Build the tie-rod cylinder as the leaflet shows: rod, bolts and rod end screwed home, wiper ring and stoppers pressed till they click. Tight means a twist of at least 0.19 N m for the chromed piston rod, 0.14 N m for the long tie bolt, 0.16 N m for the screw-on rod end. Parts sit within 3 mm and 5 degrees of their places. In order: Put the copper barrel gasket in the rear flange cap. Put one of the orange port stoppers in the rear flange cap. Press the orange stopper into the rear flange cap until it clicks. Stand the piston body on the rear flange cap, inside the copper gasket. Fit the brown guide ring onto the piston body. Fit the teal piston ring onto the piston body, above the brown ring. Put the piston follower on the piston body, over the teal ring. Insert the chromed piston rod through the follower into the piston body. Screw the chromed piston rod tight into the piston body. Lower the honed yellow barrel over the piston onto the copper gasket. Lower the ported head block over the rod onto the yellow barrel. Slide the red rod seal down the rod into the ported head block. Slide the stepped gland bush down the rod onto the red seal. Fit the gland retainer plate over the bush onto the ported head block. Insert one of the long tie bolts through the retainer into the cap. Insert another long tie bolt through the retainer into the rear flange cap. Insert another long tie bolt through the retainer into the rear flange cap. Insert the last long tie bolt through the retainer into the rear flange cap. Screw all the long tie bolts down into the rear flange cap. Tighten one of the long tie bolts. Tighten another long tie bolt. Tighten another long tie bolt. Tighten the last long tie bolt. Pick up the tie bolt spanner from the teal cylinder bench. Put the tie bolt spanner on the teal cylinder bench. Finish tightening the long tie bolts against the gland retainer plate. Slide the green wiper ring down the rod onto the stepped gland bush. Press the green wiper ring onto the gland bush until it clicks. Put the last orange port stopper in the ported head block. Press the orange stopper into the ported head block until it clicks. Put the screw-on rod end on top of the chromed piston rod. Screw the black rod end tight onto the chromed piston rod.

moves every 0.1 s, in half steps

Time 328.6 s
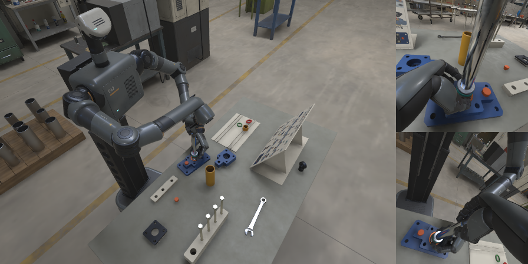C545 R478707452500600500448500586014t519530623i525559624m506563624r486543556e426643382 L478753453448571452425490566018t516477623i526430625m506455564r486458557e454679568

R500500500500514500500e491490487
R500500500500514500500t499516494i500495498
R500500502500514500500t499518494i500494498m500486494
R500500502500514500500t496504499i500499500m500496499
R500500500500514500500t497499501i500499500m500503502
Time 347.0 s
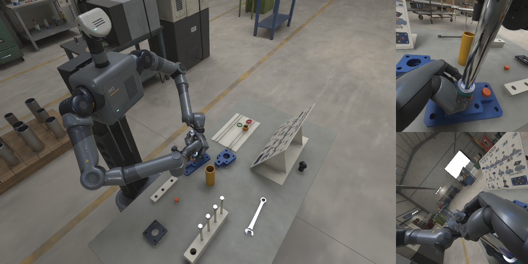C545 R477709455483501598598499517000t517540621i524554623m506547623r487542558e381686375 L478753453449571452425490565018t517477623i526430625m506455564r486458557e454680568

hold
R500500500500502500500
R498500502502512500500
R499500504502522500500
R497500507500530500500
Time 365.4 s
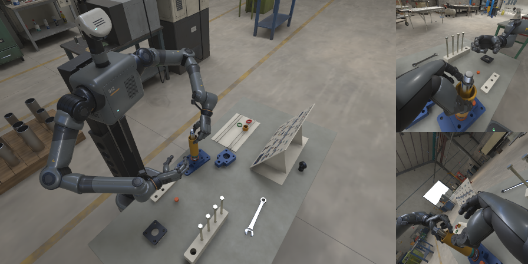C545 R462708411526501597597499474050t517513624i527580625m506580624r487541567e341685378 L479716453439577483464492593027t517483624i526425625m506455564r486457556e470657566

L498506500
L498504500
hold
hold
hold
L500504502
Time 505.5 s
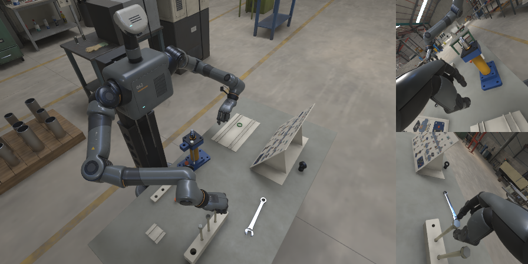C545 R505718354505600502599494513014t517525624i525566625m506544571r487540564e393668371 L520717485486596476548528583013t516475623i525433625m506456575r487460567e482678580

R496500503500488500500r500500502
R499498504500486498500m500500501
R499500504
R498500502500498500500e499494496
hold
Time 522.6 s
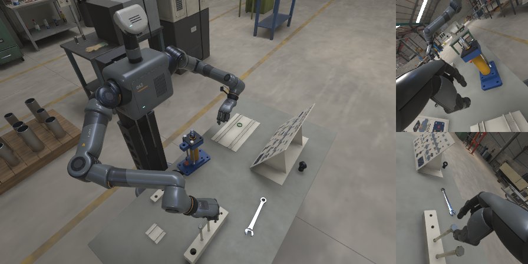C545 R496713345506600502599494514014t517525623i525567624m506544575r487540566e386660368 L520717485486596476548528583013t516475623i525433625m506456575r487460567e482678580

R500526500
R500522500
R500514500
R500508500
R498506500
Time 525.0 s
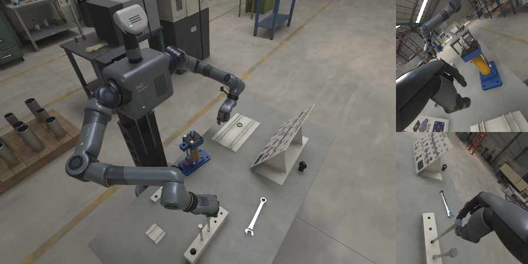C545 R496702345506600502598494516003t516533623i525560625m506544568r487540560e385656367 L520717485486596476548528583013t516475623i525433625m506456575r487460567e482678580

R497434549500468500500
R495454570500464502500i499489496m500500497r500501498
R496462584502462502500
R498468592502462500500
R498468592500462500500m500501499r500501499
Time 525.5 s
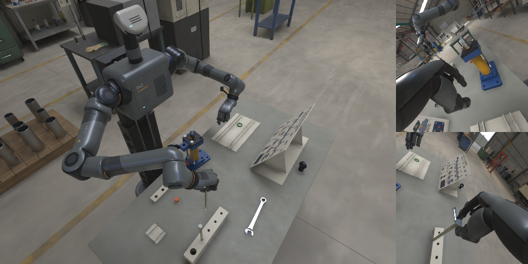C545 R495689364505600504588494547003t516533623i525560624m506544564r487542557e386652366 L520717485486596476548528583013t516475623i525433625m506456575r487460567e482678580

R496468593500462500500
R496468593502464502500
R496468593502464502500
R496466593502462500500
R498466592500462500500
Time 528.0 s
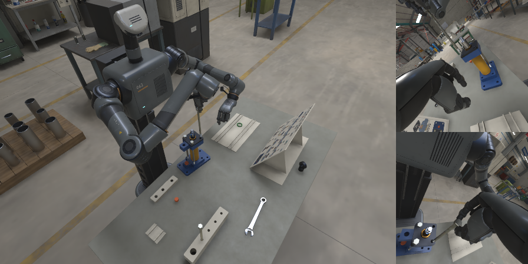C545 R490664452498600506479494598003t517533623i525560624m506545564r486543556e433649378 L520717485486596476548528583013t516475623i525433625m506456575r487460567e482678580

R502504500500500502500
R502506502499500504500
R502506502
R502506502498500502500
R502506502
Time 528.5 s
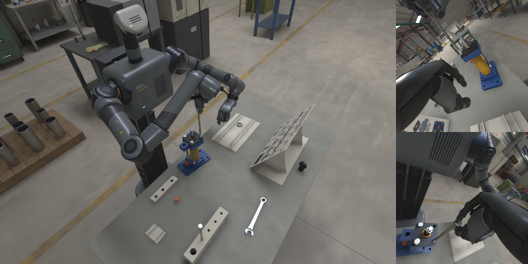C545 R490666452495600505479494598003t517533623i525560624m506545564r486543556e434650378 L520717485486596476548528583013t516475623i525433625m506456575r487460567e482678580

R500502502500500502500
R500500500
hold
R500500500
hold
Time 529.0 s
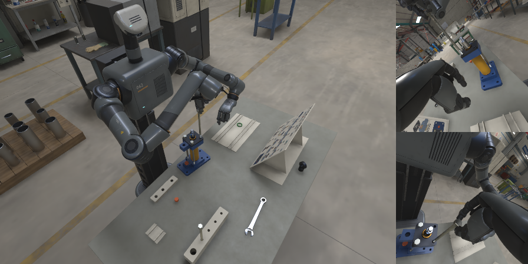C545 R490666452494600505479494598003t517533623i525560624m506545564r486543556e434650379 L520717485486596476548528583013t516475623i525433625m506456575r487460567e482678580

hold
R498500498
R497500496
hold
hold
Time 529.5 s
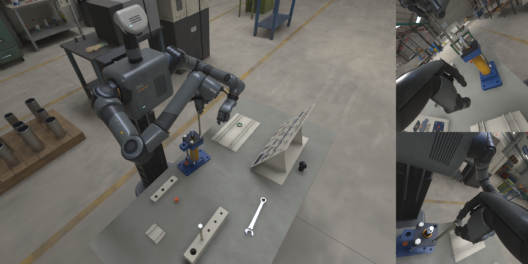C545 R490667452494600505479494598003t517533623i525560624m506545564r486543556e434650378 L520717485486596476548528583013t516475623i525433625m506456575r487460567e482678580

R500502498
hold
R498502500
R498502500e500494498
R500502500
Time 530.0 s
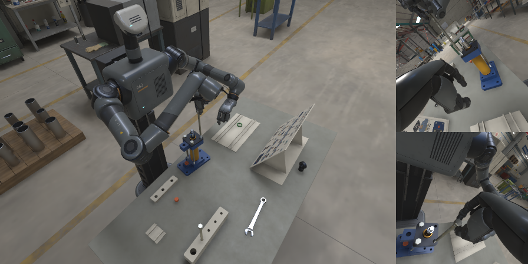C545 R490667452494600505479494598003t517533623i525560624m506545564r486543556e434650378 L520717485486596476548528583013t516475623i525433625m506456575r487460567e482678580

hold
hold
R500498500
R500494500
R500494502498500502500
hold
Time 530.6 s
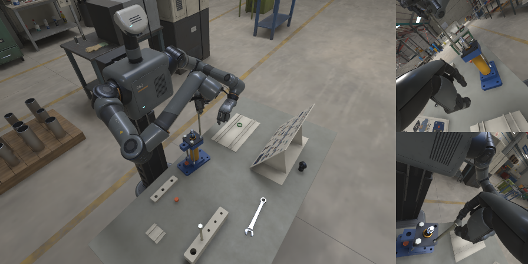C545 R490666452494600505479494598003t517533623i525560624m506545564r486543556e434649378 L520717485486596476548528583013t516475623i525433625m506456575r487460567e482678580

R500498502498500502500
R500498502498500502500t502510497
R500498502498500502500
R500500502
R500500502
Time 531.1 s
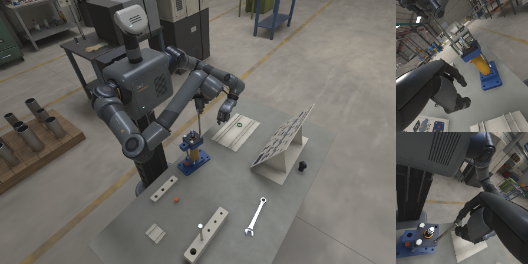C545 R490666452492600504479495598003t516533623i525560624m506545564r486543556e435648379 L520717485486596476548528583013t516475623i525433625m506456575r487460567e482678580

hold
hold
R498498498
hold
R498500498
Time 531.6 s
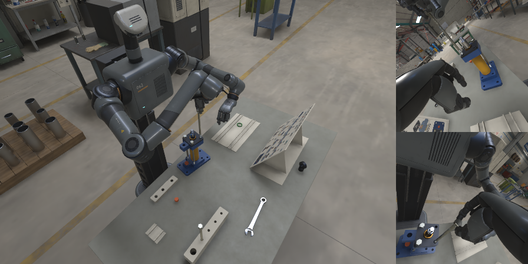C545 R490666452492600504479495598003t516533623i525560624m506545564r486543556e435648379 L520717485486596476548528583013t516475623i525433625m506456575r487460567e482678580

R498500498
R498502498
R500502500
R500504500
R500504500
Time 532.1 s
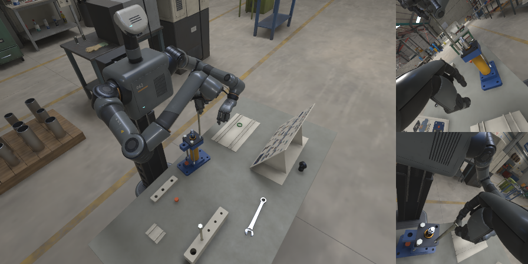C545 R490667452492600504480495598003t516533623i525560624m506545564r486543556e435649379 L520717485486596476548528583013t516475623i525433625m506456575r487460567e482678580

hold
hold
hold
R498502500
R498504500
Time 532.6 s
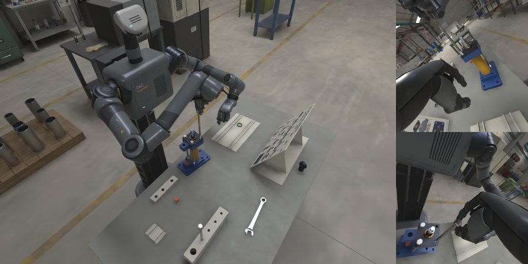C545 R490668452492600504479495598003t516533623i525560624m506545564r486543556e435649379 L520717485486596476548528583013t516475623i525433625m506456575r487460567e482678580

R500506500
R500506500
R500506500
R500504500
hold
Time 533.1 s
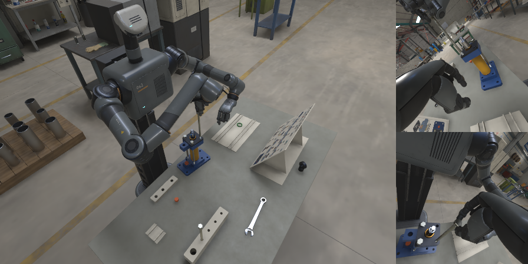C545 R490669452492600504479495598003t516533623i525560624m506545564r486543556e434650379 L520717485486596476548528583013t516475623i525433625m506456575r487460567e482678580

hold
R500508500498500500500
R500518500
R500526502
R498532502
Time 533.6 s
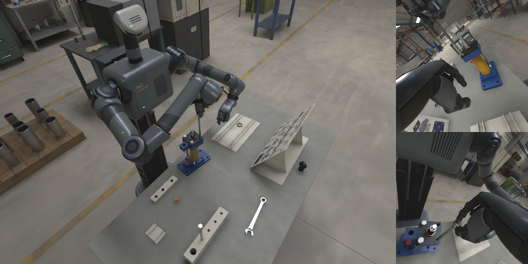C545 R490673452492600503480496598003t516533623i525560624m506545564r486543556e434652379 L520717485486596476548528583013t516475623i525433625m506456575r487460567e482678580

R500538502498500500500
R500544502498500502500
R500552502
R500558500
R500562500
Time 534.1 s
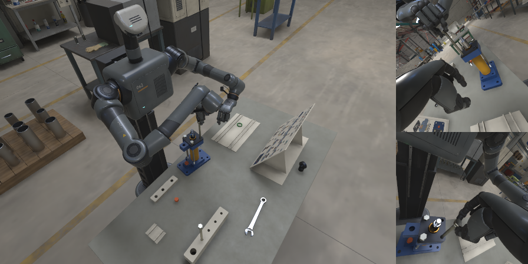C545 R490686453490600502480496598003t516533623i525560624m506545564r486543556e432657380 L520717485486596476548528583013t516475623i525433625m506456575r487460567e482678580

R500562500
R498564500e490520502
R500562500
R500552500
R500540500
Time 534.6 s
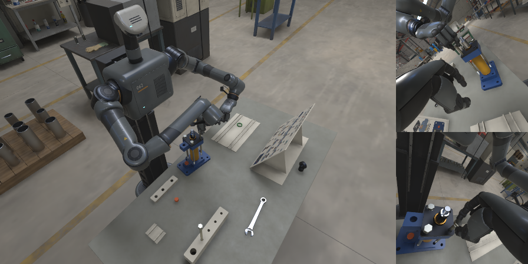C545 R490703453490600502480496598003t516533623i525560624m506545564r486543556e430664381 L520717485486596476548528583013t516475623i525433625m506456575r487460567e482678580

R498530500
R498518500
R500508500
hold
hold
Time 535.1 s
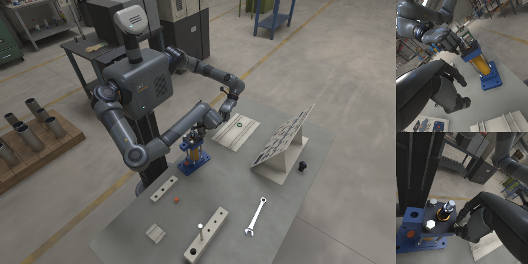C545 R490708453491600502480496598003t516533623i525560624m506545564r486543556e429666381 L520717485486596476548528583013t516475623i525433625m506456575r487460567e482678580

hold
R498500500
R498502500500500498500
hold
hold
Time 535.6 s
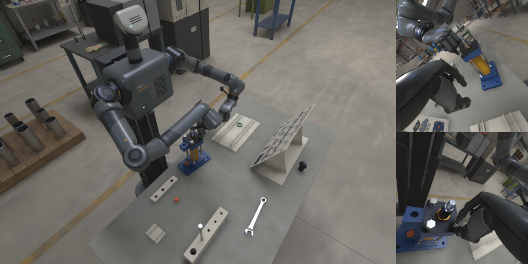C545 R490708453491600502480496598003t516533623i525560624m506545564r486543556e429666381 L520717485486596476548528583013t516475623i525433625m506456575r487460567e482678580

R500502500
R500504500
R500504500
R500504500
hold
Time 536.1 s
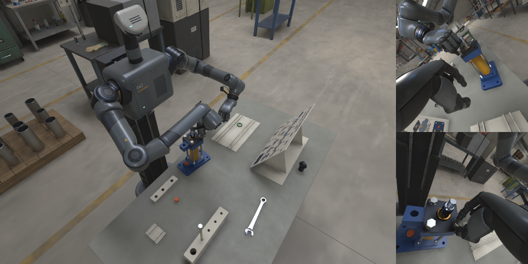C545 R490710453491600502479496598003t516533623i525560624m506545564r486543556e429666382 L520717485486596476548528583013t516475623i525433625m506456575r487460567e482678580

hold
hold
R498500500
R498504500
R500506500
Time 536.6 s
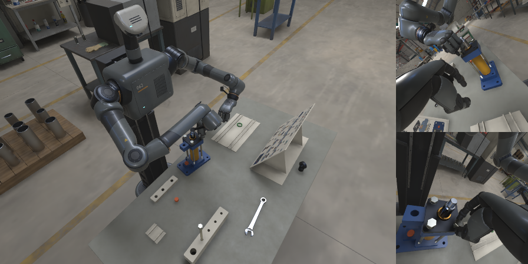C545 R490710453491600502479496598003t516533623i525560624m506545564r486543556e429666382 L520717485486596476548528583013t516475623i525433625m506456575r487460567e482678580

R500504500
Rt501510497i499492497
hold
Rt502511497
R500500500502500500500
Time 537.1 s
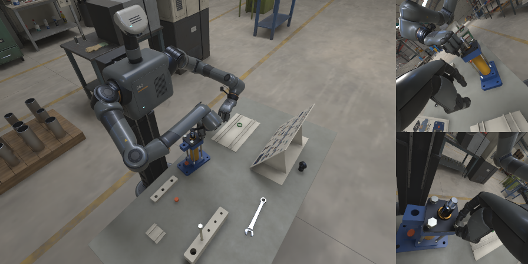C545 R490711452491600502479496598003t515532623i525559624m506545564r486543556e429667382 L520717485486596476548528583013t516475623i525433625m506456575r487460567e482678580

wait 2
Rt502509498i499493498
Rt501503499i500498499
R500498502t500499500i500501500
Rt500499500i500501500
R500496502t500498500i500502500
R500492500t500498500i500502500
R500474498500504500500t500496500i500504500
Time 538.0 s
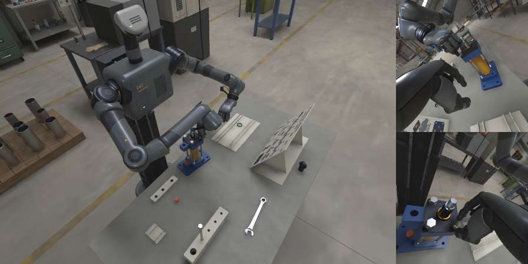C545 R490710453492600503479496598007t515529623i525561624m506545564r486543556e429666382 L520717485486596476548528583013t516475623i525433625m506456575r487460567e482678580

R502458489500512500500
R511462463500524498500t501497500i500503500m500499505r500499504
R520476437500532498500i500503500m500500506r500499505
R525490418500534500500m500500506r500499505
R529500409500536500500i500502501m500500506r500499505
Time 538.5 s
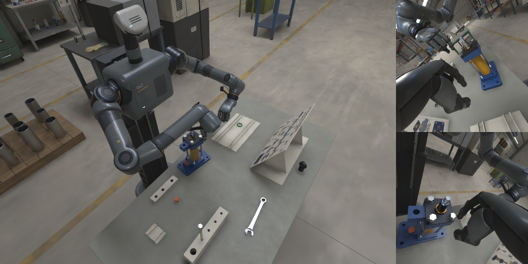C545 R494702443493600504499496600013t516525623i525566624m506544569r487542560e422663376 L519717485486596476548528583013t516475623i525433625m506456575r487460567e482678580

R528506405500536498500m500499505r500499505e459488477
R524506406500534498500t501500500r500499504
R520504406500536498500m500500502
R514506406500536498500r500500501
R510506406500536498500
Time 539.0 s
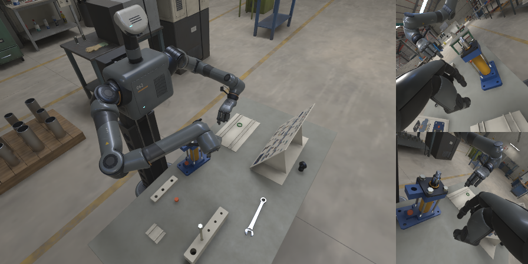C545 R501703414496600506536496593014t517525623i525567625m506544575r487540566e411661371 L520717485486596476548528583013t516475623i525433625m506456575r487460567e482678580

R506506407500534498500
R504506405500534498500
R500506406498536498500
R496504407498536498500
R492504408500536498500e464486491
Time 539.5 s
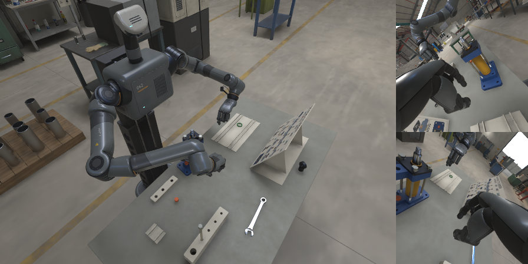C545 R502705391499600506562495579014t517525623i525567625m506544575r487540566e401660368 L520717485486596476548528583013t516475623i525433625m506456575r487460567e482678580

R486506407500536498500
R484506407498536498500
R480506408498534498500
R476506407498534498500
R472506408500536498500
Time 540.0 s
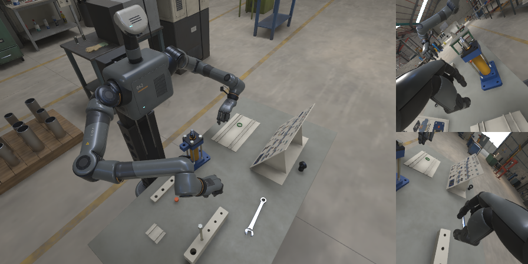C545 R498706363503600505586495551014t517525623i525567625m506544575r487540566e391657367 L520717485486596476548528583013t516475623i525433625m506456575r487460567e482678580

R468504408500536498500
R464506409498536500500
R462504412498534500500e471486499
R468504429498528498500e477486498
R478502447498520498500e484490499
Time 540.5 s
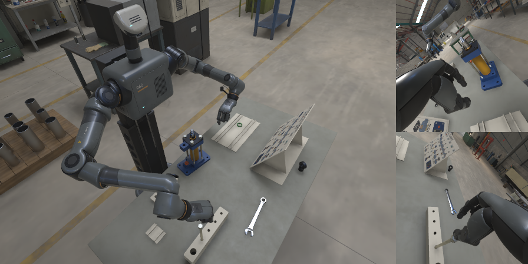C545 R490707341505600503597494524014t517525623i525567625m506544575r487540566e383654367 L520717485486596476548528583013t516475623i525433625m506456575r487460567e482678580

R489504474500510500500
R497502493500504500500
hold
hold
hold
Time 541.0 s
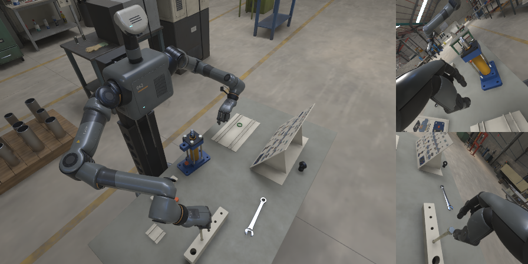C545 R488708336506600503598494517014t517525623i525567625m506544575r487540566e382654366 L520717485486596476548528583013t516475623i525433625m506456575r487460567e482678580

hold
R500512498500502500500
R500524498500504500500
R500528498500504500500
R499526496500504500500
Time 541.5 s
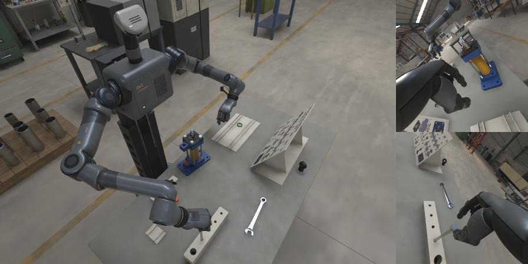C545 R488712335506600502599494515014t517525623i525567625m506544575r487540566e382656367 L520717485486596476548528583013t516475623i525433625m506456575r487460567e482678580

R497526496
R498522498
R500518500
R500512502
R500508502
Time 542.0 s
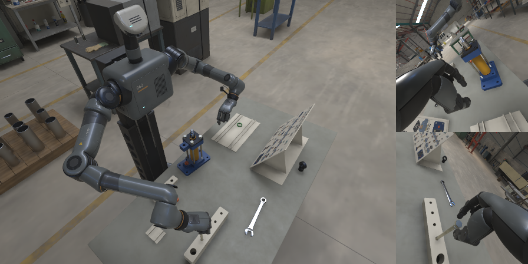C545 R487717335506600502599494514014t517525623i525567625m506544575r487540566e383658368 L520717485486596476548528583013t516475623i525433625m506456575r487460567e482678580

R500504500
hold
hold
R500502500t500502501i500496500
R498504500t500504501i499494500
Rt500504500
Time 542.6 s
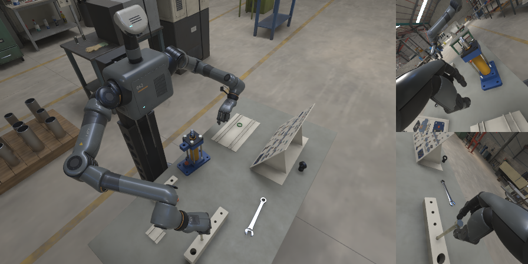C545 R487719335506600502599494514009t517528624i525563625m506544575r487540566e383658368 L520717485486596476548528583013t516475623i525433625m506456575r487460567e482678580

Rt500506500i499494500
R500500498t500506500i499494500
Rt500501499i500498499
Rt501505498i500494497m500500499r500500499
Rt501510497i499490496m500500497r500500497
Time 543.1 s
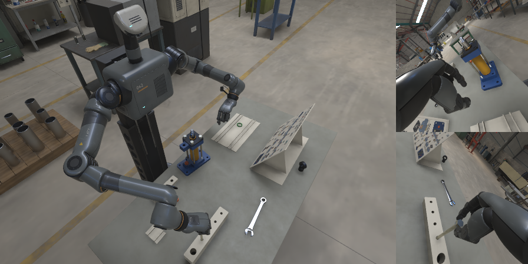C545 R487719335506600502599494514006t516530623i525560625m506544574r487540566e383658368 L520717485486596476548528583013t516475623i525433625m506456575r487460567e482678580

Rt502512497i499488496
Ri499489496m500500497r500500497
R500494502t502512497i499489496m500500497r500500497
R500472500m500500497
R500444500t503512497m500500497r500500497
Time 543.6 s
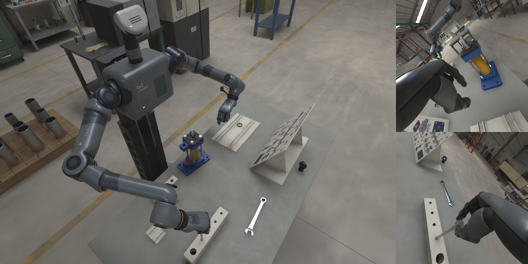C545 R487715335506600502599494513004t515531623i525559625m506544569r487540561e382657367 L520717485486596476548528583013t516475623i525433625m506456575r487460567e482678580

R500416500500498500500
R500400500500494500500i499489496m500500497r500500497
R500392500500484500500
R500392500500474500500e520458488
R500392500500468500500m500500497r500501499
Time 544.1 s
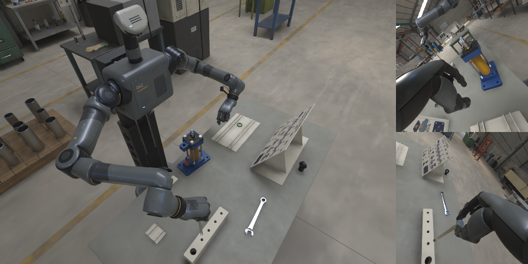C545 R487687335506600503596494527004t516531623i525559625m506544566r487540558e383648365 L520717485486596476548528583013t516475623i525433625m506456575r487460567e482678580

R500394500500468502500
R499394506502466502500
R501396514502466500500t504512497m500501499r500501499
R501402526500464500500
R499412539500464500500
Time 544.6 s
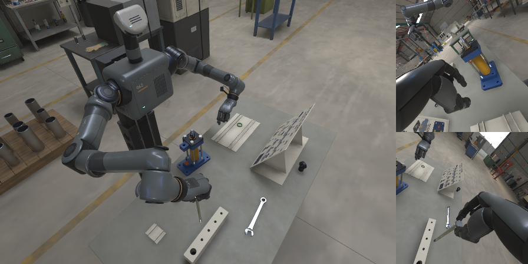C545 R487660339505600504582494557004t516531623i525559624m506545563r487542557e393639363 L520717485486596476548527583013t516475623i525433625m506456575r487460567e482678580

R498424551500464502500
R495436560500464502500e524476499
R498448574500462500500e514480499
R498460586502464500500
R496474596502464502500
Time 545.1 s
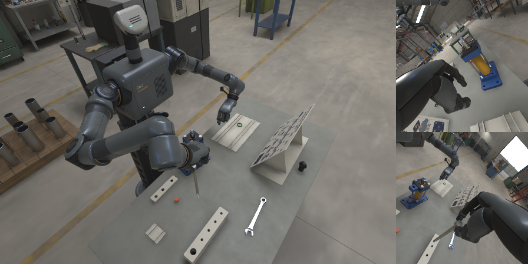C545 R486645358503600505558494581004t517531623i525559624m506545563r487542557e398634363 L520717485486596476548527583013t516475623i525433625m506456575r487460567e482678580

R496484603500464502500
R496494605500468500500
R496498607502470500500
R494500607502468502500e515506501
R495500609502468502500e521506502
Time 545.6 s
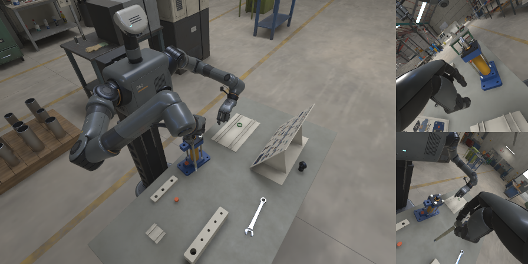C545 R484644387500600505531495595004t517531623i525559624m506545563r487542557e400636364 L519717485486596476548527583013t516475623i525433625m506456575r487460567e482678580

R496500607502470500500e525508503
R496500607502470500500e531506504
R496498607502470500500
R496498607500468500500
R496498607500468500500
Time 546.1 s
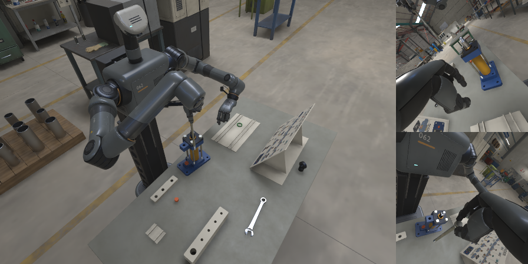C545 R482644416499600505502495600004t517531623i525559624m506545563r487542557e410637365 L520717485486596476548527583013t516475623i525433625m506456575r487460567e482678580

R494500607502470500500
R494500605502470500500
R496500605500470500500e566494526
R496500605500470500500e567490530
R494502605502468500500
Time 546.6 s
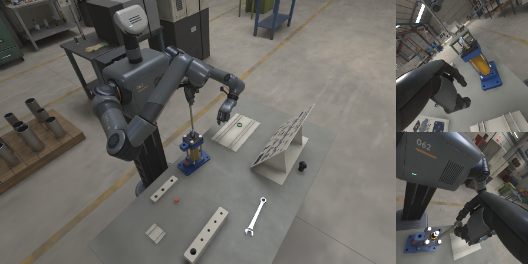C545 R481644445497600505473495596004t517531623i525559624m506545563r487542557e428636372 L520717485486596476548527583013t516475623i525433625m506456575r487460567e482678580

R495516599502466500500
R496536586500466500500
R498558564500464500500
R498572541502466500500
R498570521502472500500
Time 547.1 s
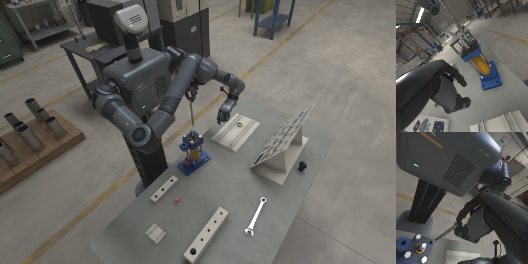C545 R480656463496600504446494584004t517531623i525559624m506545563r487542557e442642383 L520717485486596476548528583013t516475623i525433625m506456575r487460567e482678580

R497556507502480500500e506526511
R498532500500490500500e500510502
hold
hold
hold
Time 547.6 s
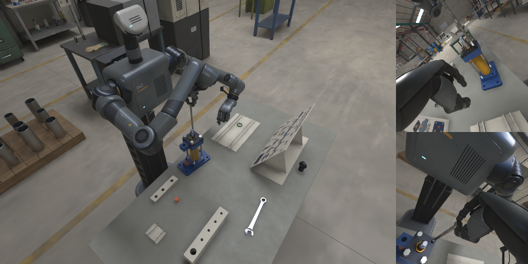C545 R480664464495600504438494578004t517531623i525559624m506545563r487542557e443645385 L520717485486596476548528583013t516475623i525433625m506456575r487460567e482678580

R500502498
R500506498
R500508498
R500508500
R500506500
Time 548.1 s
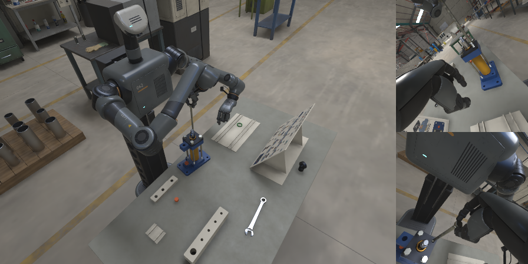C545 R480666464495600504438494578004t517531623i525559624m506545563r487542557e443646385 L520717485486596476548528583013t516475623i525433625m506456575r487460567e482678580

R500504500
hold
hold
hold
R498502500t502512497r500501500
R500504500
